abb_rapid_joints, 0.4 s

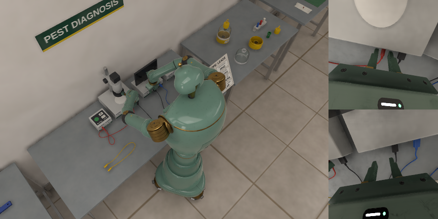R joints 75 16 -113 65 97 -64 75, 515 -122 96, 11 0 -99, 0 -100 0, 34. L joints 59 9 -90 51 75 -68 71, 534 86 55, 21 -1 -98, 0 -100 1, 27. Torso joints 478. Base. Camera -466 666 1854, 38 -36 -85, -68 -73 0
T_ROB_R: MoveAbsJ [75.1,15.7,-113.2,64.8,96.9,-64.4,74.7], vmax, fine, tool0;
T_ROB_R: g_MoveTo 34.0;
T_ROB_L: MoveAbsJ [58.8,8.7,-89.9,51.0,74.6,-68.1,71.0], vmax, fine, tool0;
T_ROB_L: g_MoveTo 26.6;
Set_torso [477.6];
Set_base [0.0,0.0,0.0];

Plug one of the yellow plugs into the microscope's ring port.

T_ROB_L: MoveAbsJ [61.8,22.9,-92.2,75.0,75.6,-77.9,94.2], vmax, fine, tool0;
Set_base [0.2,0.0,0.0];
